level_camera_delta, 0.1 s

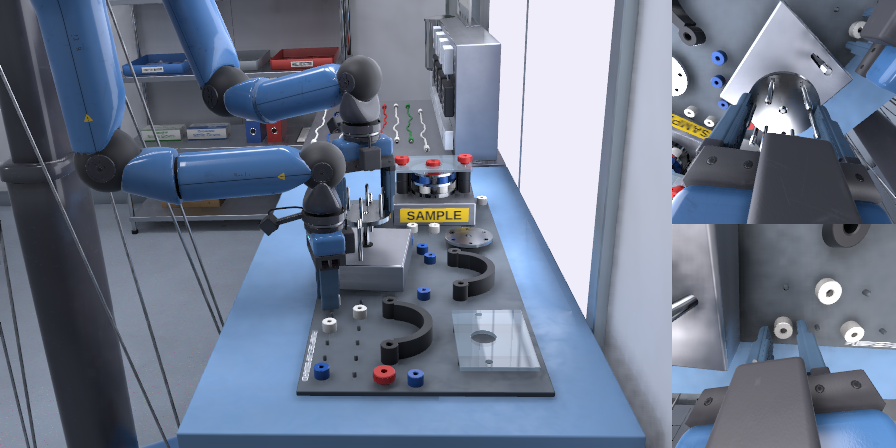R -39 536 1041, -1 100 0, 18 0 -98, 32. L 30 428 1169, 0 100 -1, -94 0 -33, 78. Base. Camera 560, -2 37 93, 100 5 0

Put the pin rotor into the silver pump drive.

R500502500500500500500 L500517500500500500491 B500500500
